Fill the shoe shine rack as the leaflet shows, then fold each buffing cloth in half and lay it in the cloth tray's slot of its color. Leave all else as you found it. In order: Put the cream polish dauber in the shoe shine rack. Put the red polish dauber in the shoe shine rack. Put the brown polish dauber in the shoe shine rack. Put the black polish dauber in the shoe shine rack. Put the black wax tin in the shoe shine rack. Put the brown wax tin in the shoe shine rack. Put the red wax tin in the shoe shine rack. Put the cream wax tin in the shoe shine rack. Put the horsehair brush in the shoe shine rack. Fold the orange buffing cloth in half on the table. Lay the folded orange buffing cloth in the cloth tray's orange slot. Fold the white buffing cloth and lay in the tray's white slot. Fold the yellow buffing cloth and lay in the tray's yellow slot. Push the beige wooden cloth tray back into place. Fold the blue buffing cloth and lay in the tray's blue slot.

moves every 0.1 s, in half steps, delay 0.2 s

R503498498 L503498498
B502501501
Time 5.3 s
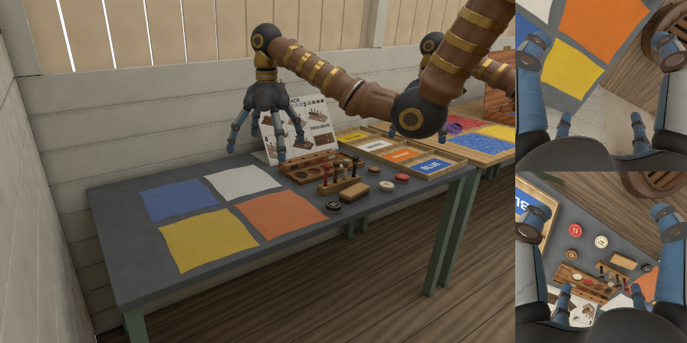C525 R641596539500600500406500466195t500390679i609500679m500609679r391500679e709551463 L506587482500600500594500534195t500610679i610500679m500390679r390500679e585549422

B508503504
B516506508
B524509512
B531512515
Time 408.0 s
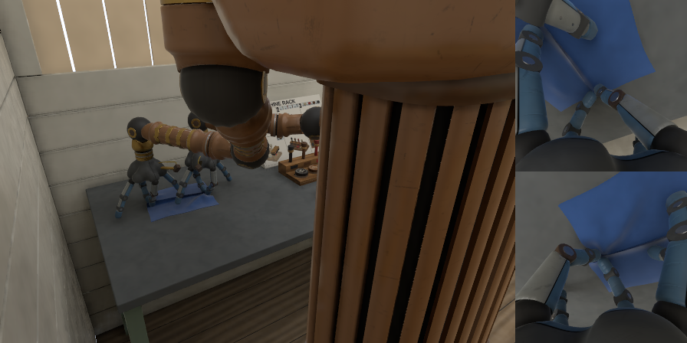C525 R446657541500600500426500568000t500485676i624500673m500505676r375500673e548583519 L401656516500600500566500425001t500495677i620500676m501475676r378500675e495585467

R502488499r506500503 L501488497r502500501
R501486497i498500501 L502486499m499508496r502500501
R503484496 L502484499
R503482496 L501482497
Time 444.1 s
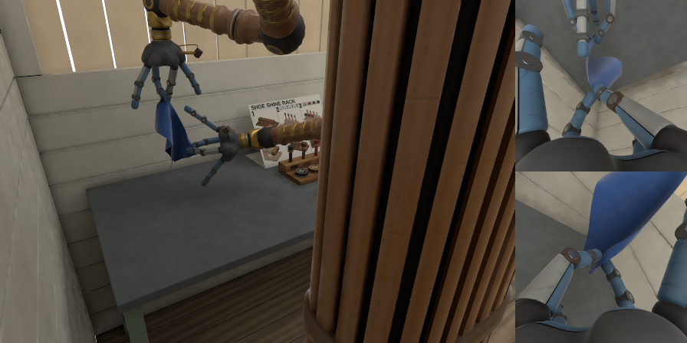C525 R438611536401512493493500600002t500489679i646500657m500511679r354500658e581559479 L425562527497600507571507430001t500495677i620500676m500475676r384500677e516510468

Rt500507499m500492500
Rt500509499m500491498
Rt500509496i499500501m500488495r501500501
Rt500512492i495500505m500482491r504500503
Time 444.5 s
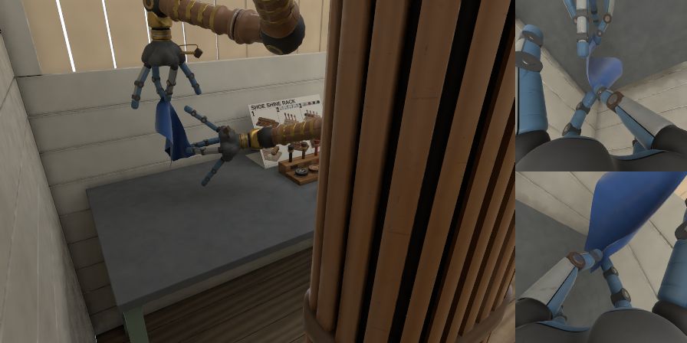C525 R438611536401512493493500600000t500490682i646500657m500510684r354500658e581559479 L425562527497600507571507430001t500495677i620500676m500475676r384500677e516510468

Rt500515490i493500506m500476488r508500507
Ri492500507r508500506
Ri490500507r508500506
Ri493500505r508500506
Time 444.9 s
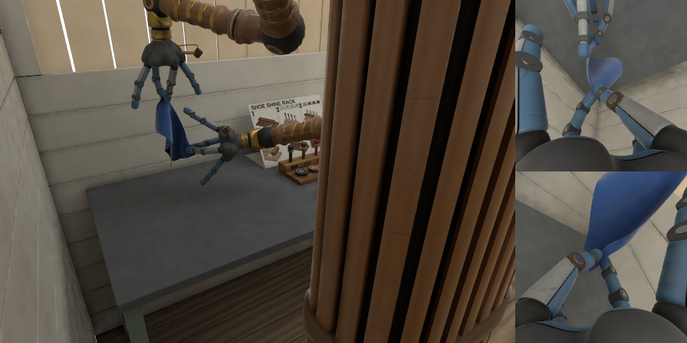C525 R438611536401512493493500600000t500489682i637500665m500507683r362500664e581559479 L425562527497600507571507430001t500495677i620500676m500475676r384500677e516510468

Ri494500504r508500505
Ri492500505r508500505
Rr508500505
Rr508500505
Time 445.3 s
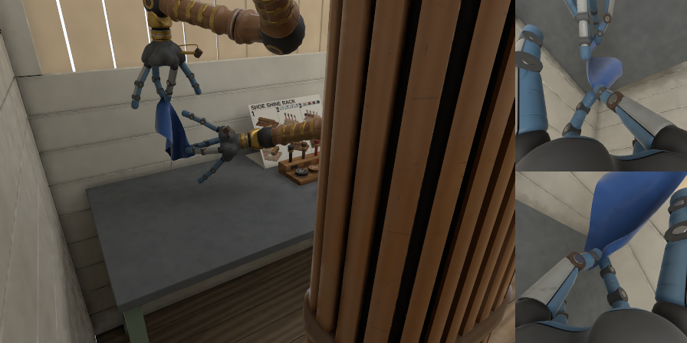C525 R438611536401512493493500600000t500489682i629500670m500507683r371500670e581559479 L425562527497600507571507430001t500495677i620500676m500475676r384500677e516510468

Ri496500502r508500504
Ri496500502r505500502
Rr503500501
Ri496500502r504500502
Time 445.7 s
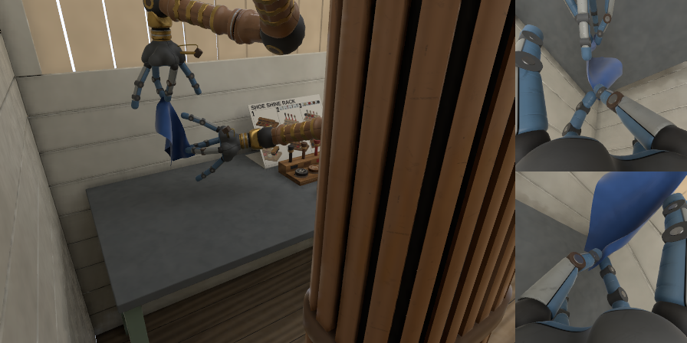C525 R438611536401512493493500600000t500489682i622500675m500507683r381500675e581559479 L425562527497600507571507430001t500495677i620500676m500475676r384500677e516510468

hold
Ri497500501
Ri498500501
Ri498500501
Ri497500501
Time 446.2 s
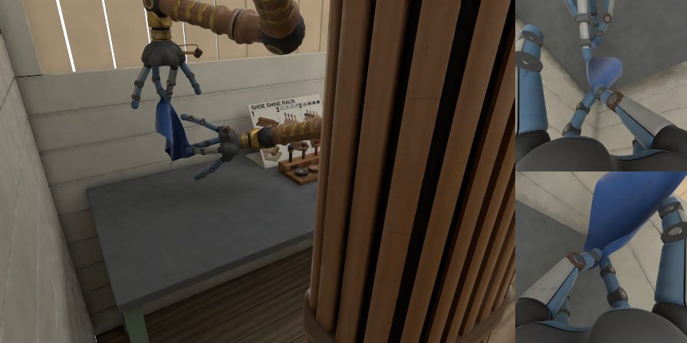C525 R438611536401512493493500600000t500489682i617500677m500507683r384500677e581559479 L425562527497600507571507430001t500495677i620500676m500475676r384500677e516510468

Ri498500500
R503498496501498497500
R505498497501494497500 L497500495501498502500
R508496498501492497500 L498502492
R510496497502488495500 L499506489500498500500
R514498497502486492500 L495508487
